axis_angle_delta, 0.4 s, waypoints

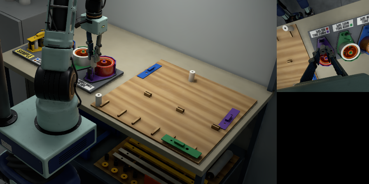R 437 223 125, -1 0 -100, -1 100 0, 23. Base. Camera -630 -768 954, 67 47 -57, 61 -79 7

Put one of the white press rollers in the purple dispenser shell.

position: 0.0 0.0 -0.4; rotation: 0.43 -0.90 0.00 0.1; gripper: 0.0
base: 0.0 0.0 0.0
